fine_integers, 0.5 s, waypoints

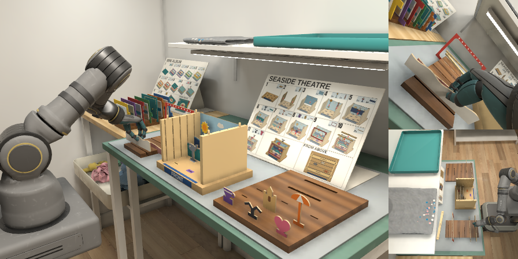R 468 296 61, 24 0 -97, 97 0 24, 0, tips 13 37 103, 18 47 105, 3 48 105. Base. Camera -33 -779 445, 55 78 -29, 81 -58 -2
46775,29556,6053,20919,20970,2494,0,1341,3705,10268,1766,4743,10544,330,4785,10478,0,0,0

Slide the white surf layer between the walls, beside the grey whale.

44469,18407,19007,20805,21091,2444,0,1434,4828,9779,1739,3922,10237,329,4394,10320,1,0,0
